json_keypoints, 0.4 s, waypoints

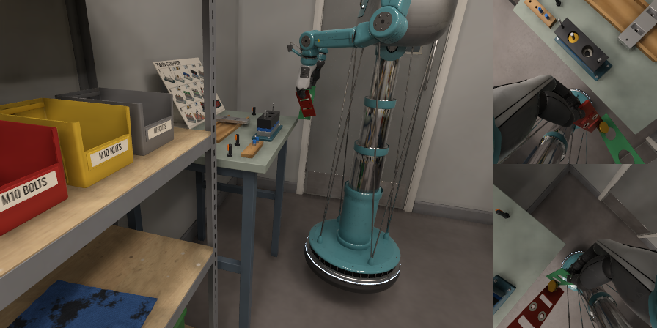R 309 -92 1004, 8 74 -67, 1 -67 -74, 0, tips 13 41 123, 21 49 125, 6 50 125. L 316 99 1006, 0 -73 -68, -4 -68 73, 0, tips 18 -40 123, 21 -52 125, 8 -51 125. Base. Camera 163 1432 1210, 26 -89 -37, -96 -29 3
{"right": {"points": [300.4, -180.6, 1084.8, 309.4, -85.3, 1011.7, 309.6, -98.8, 996.9], "thumb": [13.4, 41.4, 122.9], "index": [21.1, 49.0, 125.2], "middle": [5.8, 49.9, 124.8]}, "left": {"points": [316.1, 186.4, 1087.4, 315.6, 91.7, 1013.0, 316.5, 105.3, 998.4], "thumb": [18.3, -39.7, 123.2], "index": [21.4, -52.4, 125.1], "middle": [8.2, -51.0, 124.7]}, "base": [0.0, 0.0, 0.000]}

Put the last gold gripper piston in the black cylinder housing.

{"right": {"points": [300.5, -181.2, 1084.4, 309.1, -85.4, 1012.0, 309.3, -98.7, 997.1], "thumb": [18.3, 70.5, 107.6], "index": [19.6, 36.5, 119.8], "middle": [4.8, 35.9, 116.8]}, "left": {"points": [316.2, 185.9, 1087.4, 315.7, 90.7, 1013.7, 316.6, 104.2, 999.0], "thumb": [20.4, -71.9, 106.1], "index": [19.3, -34.0, 116.2], "middle": [5.1, -39.2, 118.1]}, "base": [79.4, 5.3, 0.000]}
